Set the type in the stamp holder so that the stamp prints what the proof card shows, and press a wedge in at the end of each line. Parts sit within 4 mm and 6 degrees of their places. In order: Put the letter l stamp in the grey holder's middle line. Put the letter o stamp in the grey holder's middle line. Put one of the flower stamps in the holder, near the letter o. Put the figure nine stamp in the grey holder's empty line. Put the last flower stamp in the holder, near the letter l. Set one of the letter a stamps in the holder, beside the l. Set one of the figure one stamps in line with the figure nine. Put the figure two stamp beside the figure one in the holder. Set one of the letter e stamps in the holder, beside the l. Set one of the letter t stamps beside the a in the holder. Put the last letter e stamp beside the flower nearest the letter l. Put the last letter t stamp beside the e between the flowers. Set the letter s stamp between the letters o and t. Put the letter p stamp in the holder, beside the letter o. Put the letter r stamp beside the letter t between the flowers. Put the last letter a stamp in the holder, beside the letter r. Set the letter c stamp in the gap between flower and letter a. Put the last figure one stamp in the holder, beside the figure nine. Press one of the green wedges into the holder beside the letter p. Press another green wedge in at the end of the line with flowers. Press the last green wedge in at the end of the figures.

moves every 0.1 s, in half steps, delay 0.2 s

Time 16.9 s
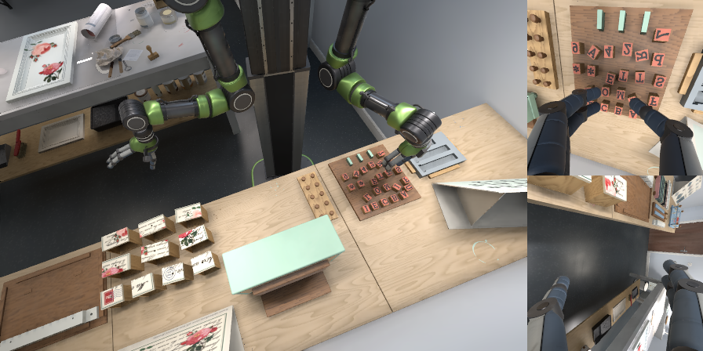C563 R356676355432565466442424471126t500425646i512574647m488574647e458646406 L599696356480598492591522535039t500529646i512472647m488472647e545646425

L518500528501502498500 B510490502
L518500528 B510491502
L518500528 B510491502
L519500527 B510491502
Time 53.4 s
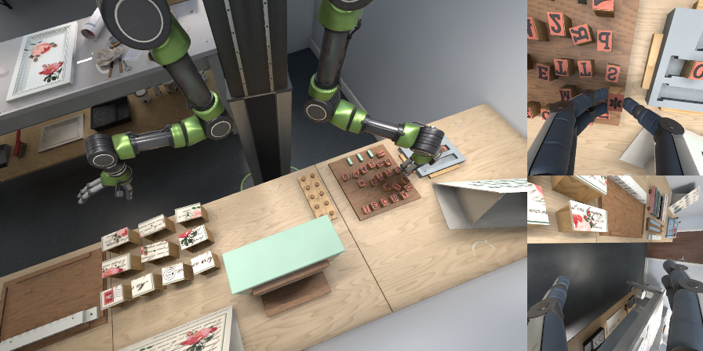C563 R341676324433565463443424469126t500425646i512574647m488574647e442646380 L627713361495600498593505536017t500518645i512484647m488484647e534648391

L592512536
L563520524
L538524517
L519524508
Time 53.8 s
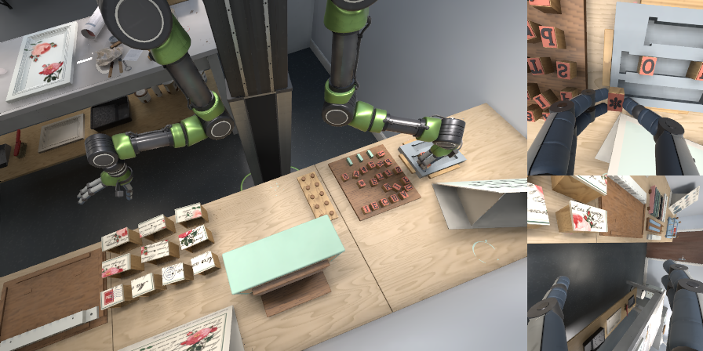C563 R342676324433565463443424469126t500425646i512574647m488574647e442646380 L644716368495600498594505534017t500518645i512484647m488484647e547647387

L507520504
hold
hold
hold
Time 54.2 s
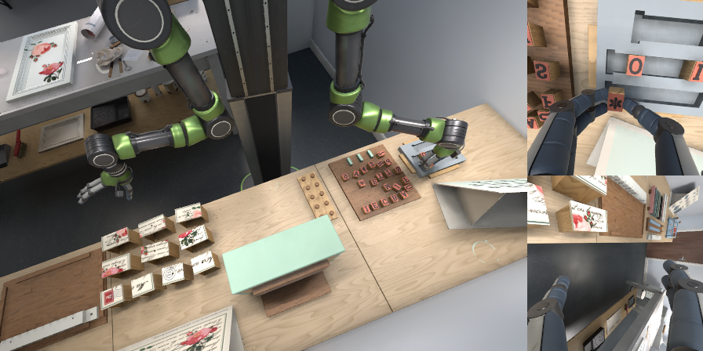C563 R341676324433565463443424469126t500425646i512574647m488574647e442646380 L645719369495600498594505534017t500518645i512484647m488484647e549647386

hold
hold
hold
L497498503
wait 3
L499500502501500498500
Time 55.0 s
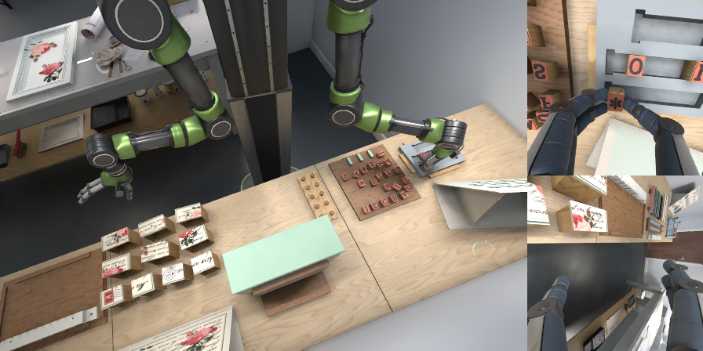C563 R341676324433565463443424469126t500425646i512574647m488574647e442646380 L645719369496600498594505534017t500518645i512484647m488484647e549647386

L499502502507500501500
L502504501516500503500
L503506500519500506500
L504506498519500506500
L504506498
